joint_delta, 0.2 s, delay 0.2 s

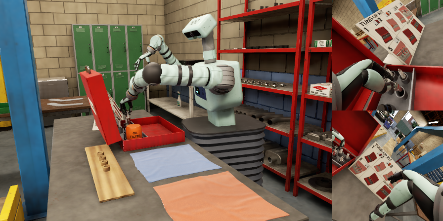R joints 4 85 54 117 -134 129 159, 348 -440 336, 0 0 -100, 100 0 0, 81, tips 13 -10 103, 18 89 104, 3 90 105. L joints 102 30 -89 96 78 -54 91, 480 -123 117, -12 -21 -97, -86 51 0, 3, tips 12 -30 104, 17 -45 105, 3 -47 105. Torso joints 232. Base. Camera 518 1314 448, -17 -96 -22, -98 18 -3

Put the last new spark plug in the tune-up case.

L519476480504474452538497t500491497i500506498m500506497 B500500500
